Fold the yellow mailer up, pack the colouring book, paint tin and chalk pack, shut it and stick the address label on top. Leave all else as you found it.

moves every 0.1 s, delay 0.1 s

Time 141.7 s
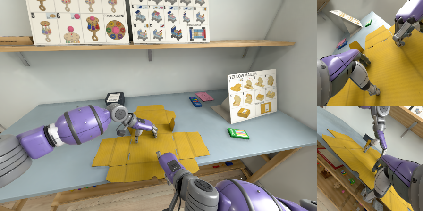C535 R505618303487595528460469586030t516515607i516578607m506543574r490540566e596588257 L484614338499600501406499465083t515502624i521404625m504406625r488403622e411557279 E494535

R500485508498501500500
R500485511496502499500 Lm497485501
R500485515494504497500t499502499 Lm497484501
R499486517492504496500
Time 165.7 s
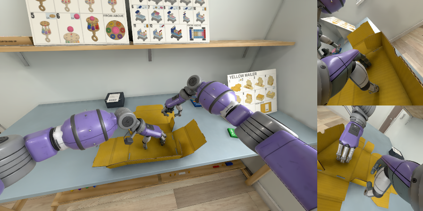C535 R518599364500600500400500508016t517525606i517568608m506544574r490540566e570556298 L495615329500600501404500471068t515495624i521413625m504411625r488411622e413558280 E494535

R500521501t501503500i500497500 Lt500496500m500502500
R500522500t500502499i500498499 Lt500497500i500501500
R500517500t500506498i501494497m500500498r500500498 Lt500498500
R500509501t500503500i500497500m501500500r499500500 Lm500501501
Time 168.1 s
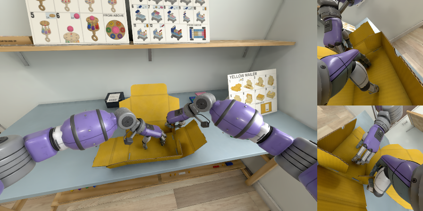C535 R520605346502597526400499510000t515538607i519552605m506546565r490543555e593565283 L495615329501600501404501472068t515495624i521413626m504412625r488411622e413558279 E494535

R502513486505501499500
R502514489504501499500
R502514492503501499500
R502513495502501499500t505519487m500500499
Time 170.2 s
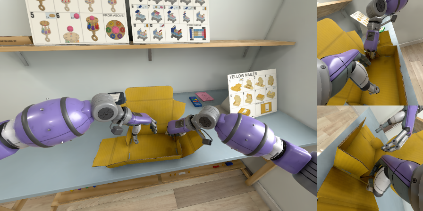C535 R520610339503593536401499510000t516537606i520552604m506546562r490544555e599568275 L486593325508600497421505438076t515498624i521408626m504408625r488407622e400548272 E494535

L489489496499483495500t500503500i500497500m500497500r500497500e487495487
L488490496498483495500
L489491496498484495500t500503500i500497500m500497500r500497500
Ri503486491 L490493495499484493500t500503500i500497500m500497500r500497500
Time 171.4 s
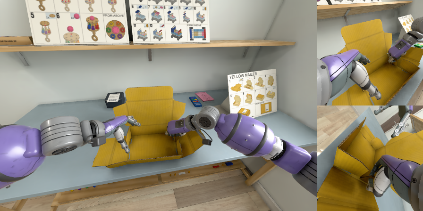C535 R520610339503593536401499510000t516537606i520552604m506546562r490544556e599568275 L474585318542590512483521404096t515511623i521398625m504394625r488393621e384552250 E494535

L493501493501488488500t500503499i500492497m500497499r500498499
Rt506518489i503486490 L493501493502488489500t500508496i500487494m500492496r500492495
L493503494502487489500t500503498i500494497m500498499r500498499e495505483
L493508494503488490500t500505497i500492495m500494496r500494496
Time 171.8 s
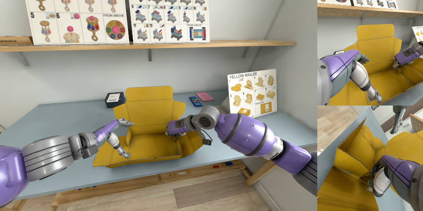C535 R520610339503593536401499510000t516537606i520552604m506546562r490544556e599568275 L471585315554581524506524403096t515518620i521389622m504388622r487388619e382555241 E494535

L495514495504491492500i500498498m501500500r500500499
L496527498507494496500t500504497i500494495m501495496r500495496
L498537500508497499500t503506496i500490493m500494496r500494496
L500526500506499500500t500505497
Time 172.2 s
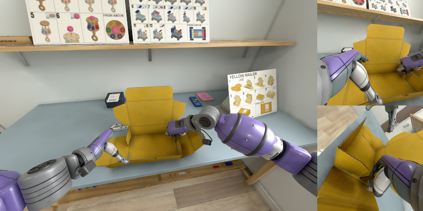C535 R520610339503593536401499510000t516537606i520552604m506546562r490544555e599568275 L468591314559572537523530407096t515523617i521386621m504384620r487384615e382560234 E494535

L501509500i500496497
hold
hold
hold
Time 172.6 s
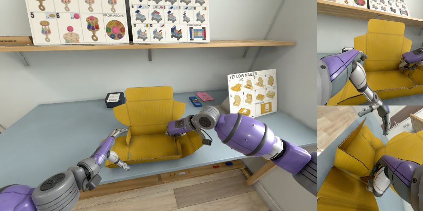C535 R520610339503593536401499510000t516537606i520552604m506546562r490544555e599568275 L469598314559570542524534409096t515527614i521379615m504379616r487378612e383565231 E494535

hold
L500501501
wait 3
L499504507497500499500
L499507512493501499500
L499505513489501498500
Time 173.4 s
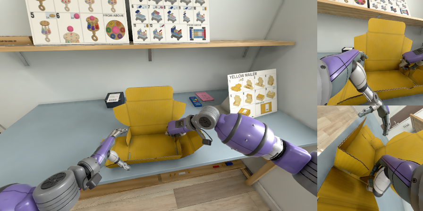C535 R520610339503593536401499510000t516537606i520552604m506546562r490544555e599568275 L468598315559570540524533408096t515527614i521379615m504379616r487378612e383565232 E494535

L498503513487500497500
L499504510488500497500
Rt506518490i503486489 L499506506490500498500
L499509503493500499500
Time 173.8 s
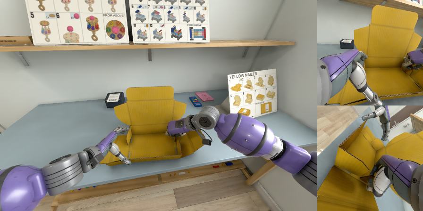C535 R520610339503593536401499510000t517537606i520552604m506546562r490544555e599568275 L468601319562573527524516404096t515528614i521379615m504379616r487378612e384563238 E494535

L500511501497500499500e501500503
L500512501
L500513501
L500514501t497499500
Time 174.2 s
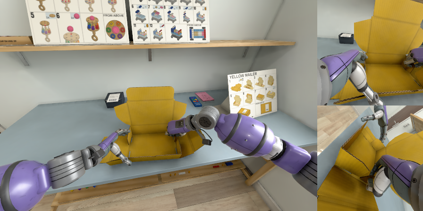C535 R520611340503593536401499511000t517537606i520551604m506546562r490544555e599568275 L468604320564574522524509403096t517528614i522379615m504378616r487378612e384562240 E494535

L500513501
L499512501502499501500i496501500m502503501
L500512500506500502500t498499500
L500513500508500502500t497499500i494501500m503504502
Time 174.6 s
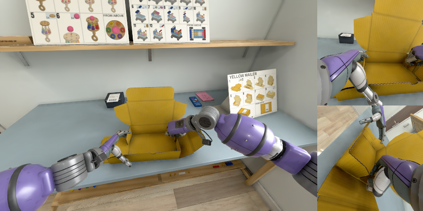C535 R520611340503593536401499511000t517537606i520551604m506546562r490544555e599569275 L468607320563574525524512404096t517528614i524379615m502376615r487378612e385565239 E494535

L500516500508500502500t495499499i495500499
L502510501506500500500t497500499m503506502
Li494501499
Lt499505498i493501500m504507503
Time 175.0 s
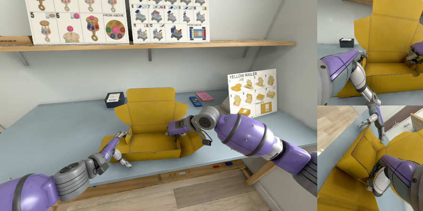C535 R520611339503593536401500511000t517537607i520551604m506546562r490544555e599569275 L468610320560573533523523406096t514523615i524379614m503376614r487378612e386569236 E494535

Lt500506497m504507503
Rt504514493i502488491 L500504499t500506497i492500500m504508503
R501502502499501500500t502505498i501496497 Lt501503498i492501500m504508504
R502501503t500499500i500501500m500500501 Lt503501499i494499499m503505502r500502501
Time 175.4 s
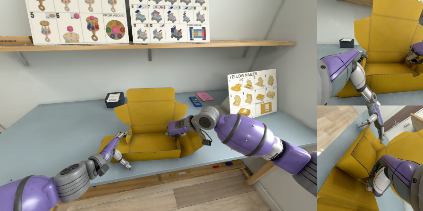C535 R520611339503593536401500511000t517537607i520551604m506546562r490544555e599569275 L468610320560572534524524406096t512529613i523379614m503376614r487378612e386569236 E494535

R502500503499502500500t500499500m500500501 Lt502494504i497502501m502504502r500504503
R502500503m500499500 Lt501488507i497505503m502505502
R501499502499501500500m500500499 Lt501482508i497510504m501508502
R501499502499501500500t500498499i499503500m500499500 Lt501483507i497510504m501508503
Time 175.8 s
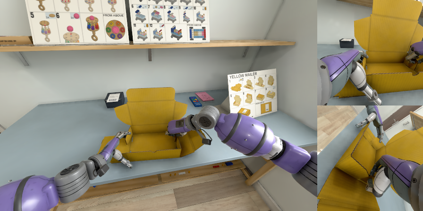C535 R521611340504594535401500513000t517535607i520552605m506546562r490544556e599568275 L468610320560572534524524406096t515522617i524381616m503376614r487382615e386570235 E494535

R501499502499501500500t500492499i498510501m500500502r500498503 Lt500490504i497505502r500501501
R501499502499501500500t500497500i499506502m500500505r500498505 Lt500499500i497500500
R501498502499501500500t500495500i499508502m500499505r500499505 Lt500505498i497498500m502505503r500502501
R501496502499501500500i499505502m500498510r500499505 Lt500507497r500503502
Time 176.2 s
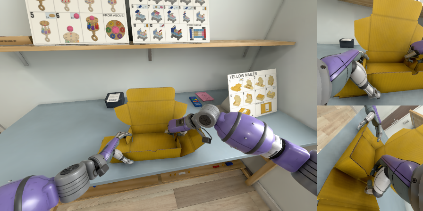C535 R521610341505594533401500514007t517531607i518560606m506545564r490542559e599568275 L468610320560572534524524406096t515510622i524387618m502377615r488383616e386570235 E494535

R500483502t500495500i499507501m500499508r500499505 Lt500507497r500503502
R500469501499500500500t500498500i499504501m500499509r500499504 Lm502506503r500503502
R502469496493500501500t499495500i499506500m500500504 Lt500504499i497499500
R503474492486500502500t500497500i500503500m500500501 Lt500503499i497498499
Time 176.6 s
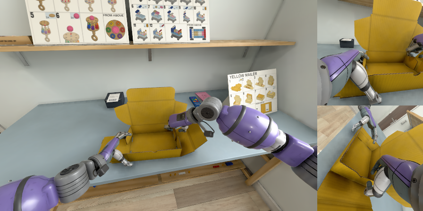C535 R522601341505595532401500515014t517526606i517567608m506543575r490540565e599565277 L468610320560572534524524406096t515518618i524385618m502377615r488387618e386570235 E494535

R505476492483499503500t499494500i499505500m500500498r500500501e499485509
R507478492484498504500t500497500i500502500 Lt500502499m502505503
R513480494487498505500t499495500i499505500
R520481496490497507500t500498500i500503500
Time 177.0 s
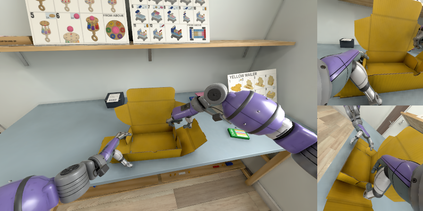C535 R524591336499600509401498513022t517521606i517572608m506543574r490540566e599560280 L468610320560572534524524406096t515521617i524385618m502377616r488387618e386570235 E494535

R529484499494495511500t499495501i499505500
R537487501498494514500t500497501i500503500
R541490503500495516500t499495502i499504502
R544494503500495517500t499497502 Lt500501500i497498499
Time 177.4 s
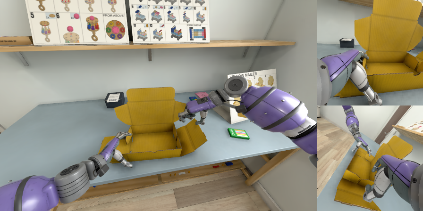C535 R537584335481598502402481506029t516516607i516578608m506543574r490540566e604558276 L468610320560572534524524406096t515522617i524385618m502377616r488387618e386570235 E494535

R544501504500495517500
R540506504500496515500
R525505502500498510500
R507502501
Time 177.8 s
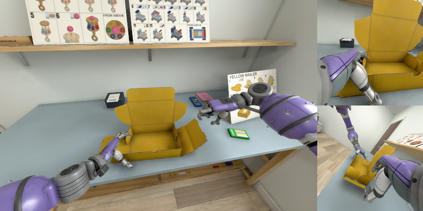C535 R554584336458591500409458500033t515514609i515580610m506543574r490540566e608560269 L468610320560572534524524406096t515523617i524384618m502376616r488387618e386570235 E494535

R500501501
hold
hold
hold
hold
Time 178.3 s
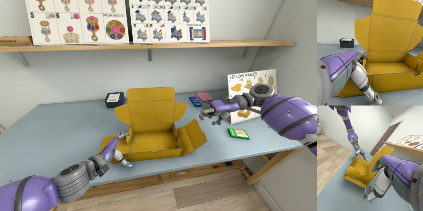C535 R555584337457590500410457500033t515514609i515580610m506543574r490540566e608561269 L468610320560572534524524406096t515523617i524384618m502376616r488387618e386570235 E494535

R500500500
hold
R500500500
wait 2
Rt500499501i500501502m500500501
Rt501496507i500507509m499501512r500499505
Rt503488513i502516514m498511532r499501524
Rt500480512i503521511m498540546r497527550
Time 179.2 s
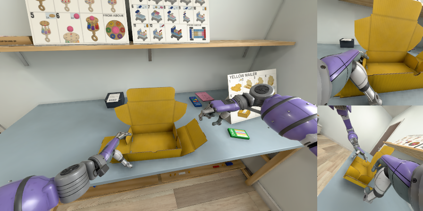C535 R555584336457590500410457500038t516511614i515586617m506543583r490539570e608561269 L468610320560572534524524406096t515523617i524384618m502376616r488387618e386570235 E494535

Rt498480506i505515504m498559535r497554548
Rt501487501i504505501m500549516r498562526
Rt500495499i503502500m500522501r500534505
Rm500508499r501516498
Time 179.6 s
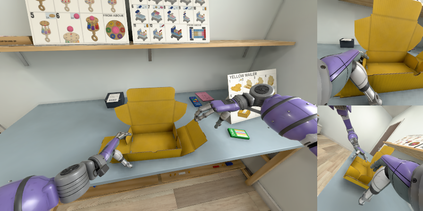C535 R555584336457590500410457500096t516489623i520603625m504602626r487597624e608561269 L468610320560572534524524406096t515523617i524384618m502376616r488387618e386570235 E494535

Rr500507498
Rt499499500
R501501500t499502501i500499500m500498500r500500499
R503502499r500498500
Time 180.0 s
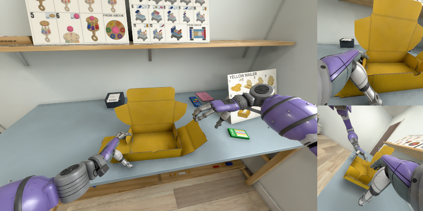C535 R555584336457590500410457500096t515488623i521604625m504606625r487606621e608561269 L468610320560572534524524406096t515523617i524384618m502376616r488387618e386570235 E494535

R506503499500500501500t500505501i500498500m500496500r500496500
R507504499t500509502m500498501
R507504499500500501500t500502500i500505498m500499500
R507504498500500502500t500502500i500502499m500496500r500497500e503499497
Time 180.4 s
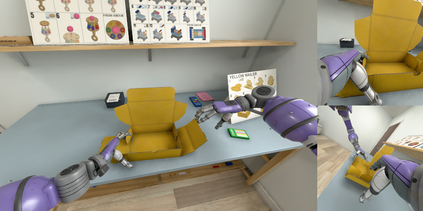C535 R557585336456590500410456500089t515495625i521597627m504602625r487602621e609561268 L468610320560572534524524406096t515523617i524384618m502376616r488387618e386570235 E494535

R507504498t500503500i500502499m500495500r500494500e503498498
R507504499500500501500t500503500i500502499m500495500e502499498
R507504499t500504500i500499498m500495500r500495500
R507504499500500501500i500502499m500499500r500498500
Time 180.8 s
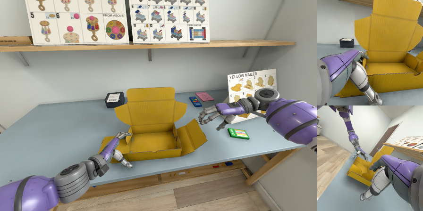C535 R560587335454589500411454500083t515498625i521596627m504597625r487596621e610560267 L468610320560572534524524406096t515523617i524384618m502376616r488387618e386570235 E494535

R507504499500500502500t500512501i500499500m500496500r500498500
R506504498t500502500i500502499r500496500
R506503498500500501500t500502499i500495499m500495500r500494500
R507503499t500500499i500493499m500495500
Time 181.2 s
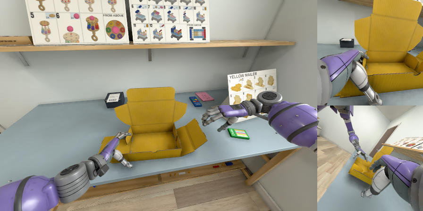C535 R563588334453588500412453500074t515504625i521596626m504592625r488592621e610561266 L468610320560572534524524406096t515523617i524384618m502376616r488387618e386570235 E494535

R507504499499500501500t500503500i500490500m500495500r500494500
R506504499t500504500i500496500m500495500
R506505499500500502500t500505500i500496500m500495500r500495500
R505506499i500497500m500495500
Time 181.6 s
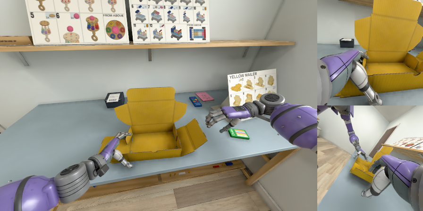C535 R566590334451587500413451500064t515507624i521586626m504586625r488585621e611561265 L468610320560572534524524406096t515523617i524384618m502376616r488387618e386570235 E494535

R502507499500500501500t500504500i500496500m500495500r500495500
R499508500500500501500t500504500i500496500m500496500
R497509500500500502500t500504500i500496500m500495500r500495500
R497510500t500504500i500496500
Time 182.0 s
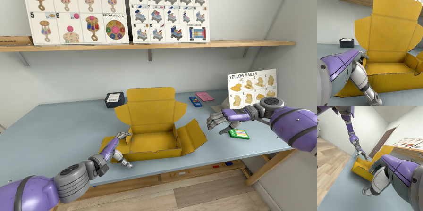C535 R566593333449586500414449500053t515512624i521582626m504580625r488580621e610562265 L468610320560572534524524406096t515523617i524384618m502376616r488387618e386570235 E494535

R496511500500500501500t500504500i500495500m500495500r500495500
R496511500500500502500t500504500i500495500
R496511500t500504500i500494500m500495500r500496500
R495512500500500502500t500504500i500495500r500497500
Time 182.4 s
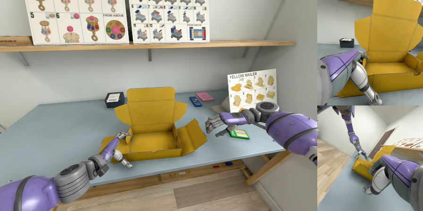C535 R564597333447585500415447500043t515517624i521576626m504575625r488575621e609565265 L468610320560572534524524406096t515523617i524384618m502376616r488387618e386570235 E494535

R496510500t500504500
R498505501t500504499i500496499
Rt499500500i501500500
Rt499500500
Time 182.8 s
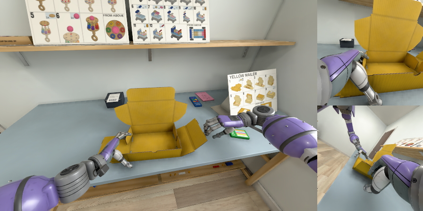C535 R563601333445584500416445500034t515522624i521570625m504572625r488572621e608567265 L468610320560572534524524406096t515523617i524384618m502376616r488387618e386570235 E494535

R500500500i500501500
R495501501500499500500t500501500
R478503503500498501500
R463503504500498501500t500499500i500502500m500502500r500502500e491507509
R460496502500499499500e496502504
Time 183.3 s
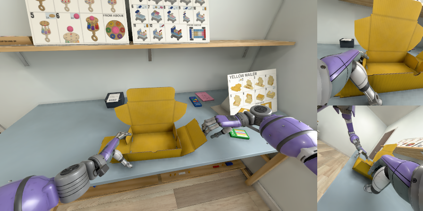C535 R559601333445583499417445499034t515522624i521571625m504571625r488572621e606569266 L468610320560572534524524406096t515523617i524384618m502376616r488387618e386570235 E494535

R462489498500500496500t500496500i500504500m500505500r500504500
R464488496500500495500m500505500
R467489497500500494500t500497500i500503500m500505500r500503500
R468489497500500492500t500496500i500504500m500506500r500503500
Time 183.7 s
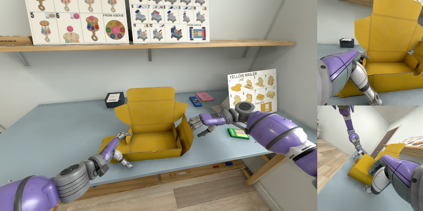C535 R542598333449586499414449498042t515519624i521575625m504576625r488576621e605569268 L468610320560572534524524406096t515523617i524384618m502376616r488387618e386570235 E494535

R471489497501500491500m500506500r500503500
R473491497501500491500t500495500i500505500m500507500r500504500
R475494498500500492500
R477499498500500492500t501496500i500507500m499506500r500504500e493494512
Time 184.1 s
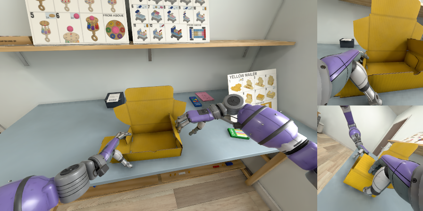C535 R530594332461592499408461498050t514514624i521578625m504582625r488580621e603567271 L468610320560572534524524406096t515523617i524384617m502376616r488387618e386570235 E494535

R480503499500500492500i500507500
R489503500i500507500
Rt500499500
R500501500
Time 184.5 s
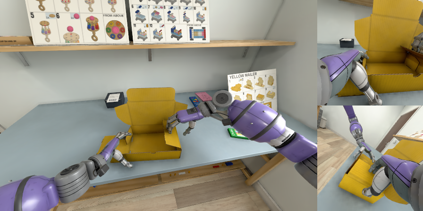C535 R522594331470596499404470498059t515511624i521583625m503587625r488584621e600565276 L468610320560572534524524406096t515523617i524383617m502376616r488387618e386570235 E494535

Rm501500500
R498503499500501498500t500498500i500504500m501501500r500502500
R492509495500502494500
R488514492501503491500t500501500i501500500m500497500r500500501
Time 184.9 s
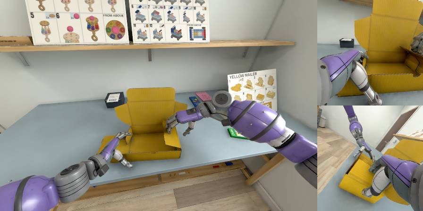C535 R522595331472596499404472499062t515509624i521586625m504587625r488585621e600565276 L468610320560572534524524406096t515523617i524383617m502376616r488387618e386570235 E494535

R490513495501502493500t500505500i500496500m500499500
R496511499500501496500t500512499i500491500m500498500r500497500
R499510500499500497500t501521497i499487499m500495500
R499509500t501520497i500487499m500493500r500496500
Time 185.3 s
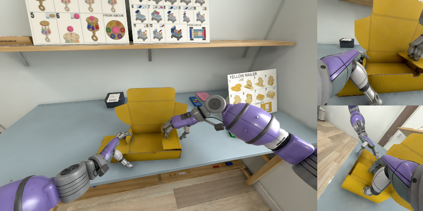C535 R519600329481598500402481501051t515518624i521582625m504585625r488583622e599566276 L468610320560572534524524406096t515523617i524383617m502376616r488387618e386570235 E494535

R499509501500500498500t501513498i500490499r500494500
R499510500t501509499i500495500m500498500
R499510500500500499500t500502500i500499500m500501500 Lt500504497i497496497m502503500r500491494
R500511501500500499500t500503500
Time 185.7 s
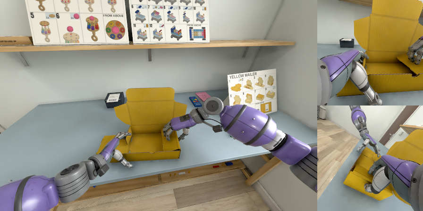C535 R519603329483599500401483501036t515525623i521574625m504579625r488577622e598566277 L468611320560572534524524406096t516523617i524383617m502376616r488387618e386570235 E494535

R501510501500499499500t500502500i500501500 Lt499499500i497500500m502507503r500502501
R501508501500499498500t501506499i500497500m500496500r500495500 Lt499497502
R501508500t500502500i500497500r500494500
R502509501500499499500
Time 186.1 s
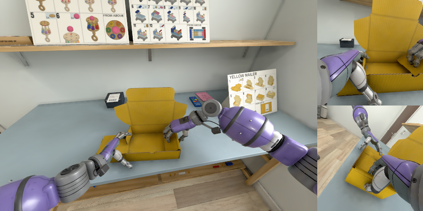C535 R519606329485599500401485501034t516526623i521573625m504577625r488574622e598567277 L468611320560572533524524406096t515524616i524383617m502375615r488386617e386570235 E494535

R503512504500496499500t500503500i500498500m500498500r500499500
R503512506500494499500i500498500
R503508504500496500500i500497500m500498500r500499500
R503505502t500502500i500496500
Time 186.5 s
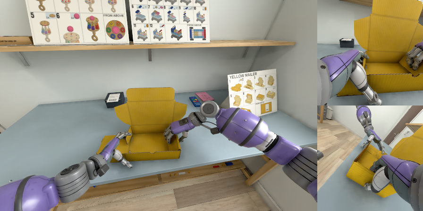C535 R520610330486599499401486495030t516528623i521573625m504575624r488572622e596569278 L468611320560572533524524406096t515523617i524383617m502376615r488387618e386570235 E494535

R503503501t500503499i500495499m500498500
R502502501t500505499i500494499m500498500r500499500
R503502501t500505499i500494499m500498500r500498500
R504501500t500505499i500494499m500498500
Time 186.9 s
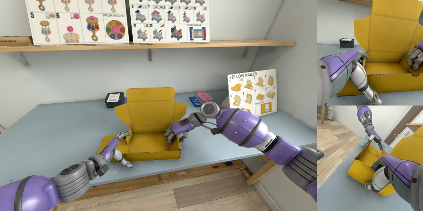C535 R521611331486599499401486494024t516532623i521570625m504572624r488571622e596569277 L468611320560572533524524406096t515523617i524383617m502376615r488387618e386570235 E494535

R504500500t500506499i499493499m500497500r500498500
R503500501t501506499i499492499
Rt501507498i499490498m500496499r500497499
Rt501509497i500489498m500495499
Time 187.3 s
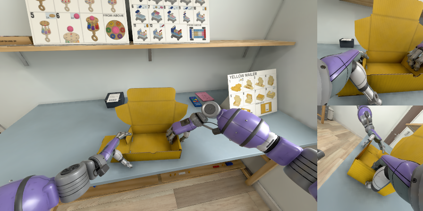C535 R522611331486599499401486494021t516534623i521570625m504571625r488570622e596569277 L468611320560572533524524406096t515523617i524383617m502376615r488387618e386570235 E494535

Rt501511497i500488498
Rt501512496
R501500501t501514496i500488497m500496499
Rt501515495i499487497m500495499
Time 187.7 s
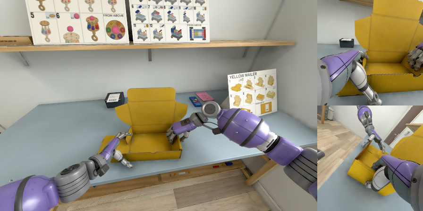C535 R522611331486599499401486494019t516534623i521568625m504569625r487569621e596569277 L468611320560572533523524406096t515523617i524383617m502376615r488387618e386570235 E494535

R501499501t501516494i499486496m500494498r500498500
R501498500t502517493i499485495
R501498500t502519493i500484495m500493498
R500497501
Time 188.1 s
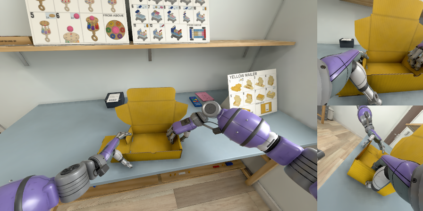C535 R522610331486599499401486494018t515535623i521567625m504568625r487568621e596569277 L468611320560572533523524406096t515523617i524383617m503376616r488387618e386570235 E494535

R500497501t502521492i499483495r500497499
Rt502522491m501493498
R500499500t503523491i499482495
R500499500t503524489i500481494m500492497
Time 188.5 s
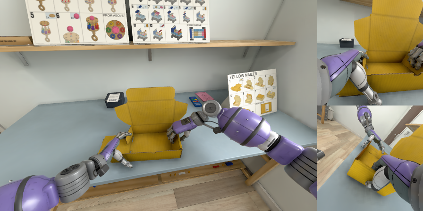C535 R522610331486599499401486494018t515535623i520567625m504568625r487568621e596568277 L468611320560572533523524406096t515523617i524383617m503376616r488387618e386570235 E494535

R500499500t503526489
R500499500t503527488i499480493m500491497
hold
Rt504529487i499479493r501497500
